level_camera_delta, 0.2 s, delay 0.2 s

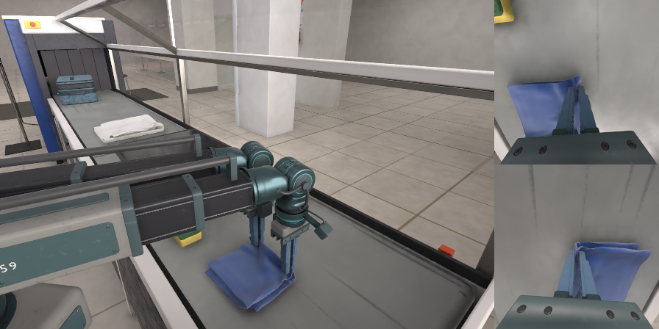R 92 493 490, 1 100 1, -79 2 -61, 7. L 23 493 584, 2 100 1, 80 -3 60, 8. Camera 529, 0 42 91, 100 1 0

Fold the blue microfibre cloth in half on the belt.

R516499512501500498499 L515500513501499499499
